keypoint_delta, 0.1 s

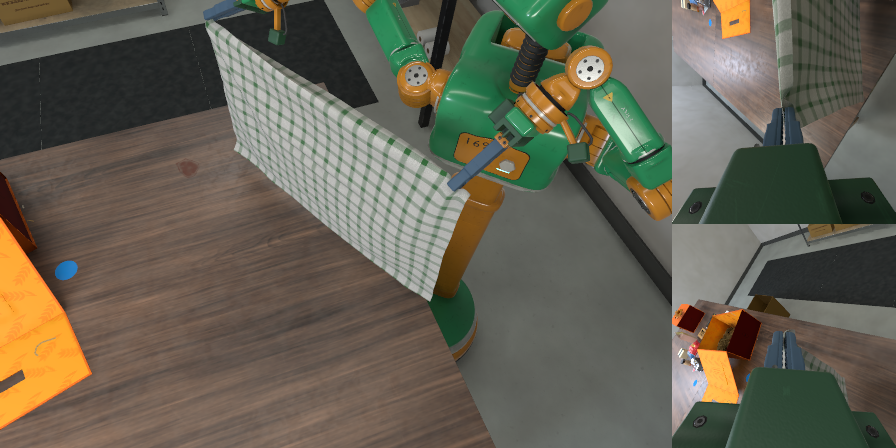R -250 600 862, -83 50 26, 55 60 58, 3. L 185 597 443, -62 74 -26, 53 64 56, 2. Camera 1043, 0 85 52, 100 0 0

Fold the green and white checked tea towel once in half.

R489504490493491492496499495 L490505489492490490497495496
